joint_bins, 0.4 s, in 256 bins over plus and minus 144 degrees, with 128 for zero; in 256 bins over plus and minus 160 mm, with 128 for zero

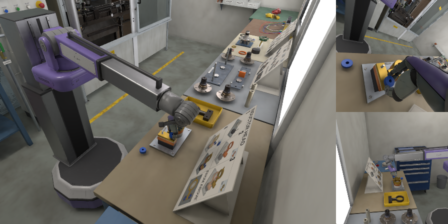R joints 8 86 286 24 -113 -137, 728 -36 955, 3 -1 -100, -68 73 -3, 24, tips 14 28 122, 24 67 123, 6 67 123, -8 31 78, -18 32 70. Torso joints 712. Camera 1012 -617 1594, -37 69 -62, 86 50 4

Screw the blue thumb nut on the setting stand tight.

131 128 91 137 142 153 15 129 138 124 128 120 126 128 121 126 128 127 124 129 128 124 128
